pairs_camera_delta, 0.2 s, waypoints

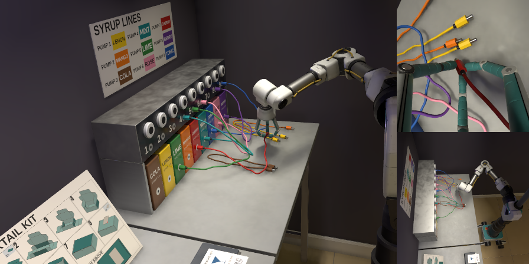R 317 14 1737, 18 61 77, -11 79 -60, 12, tips 0 -19 198, 9 4 198, -8 4 198. Base. Camera 1681, -10 -91 -41

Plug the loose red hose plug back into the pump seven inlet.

position x=+0 y=+0 z=-1 rotation rx=-0.1 ry=-0.1 rz=+0.1 grip=-12 thumb thumb_x=+0 thumb_y=+11 thumb_z=-3 index index_x=-17 index_y=-9 index_z=-8 middle middle_x=+17 middle_y=-9 middle_z=-8 | base forward=+0 left=+0 turn_left=+0.0
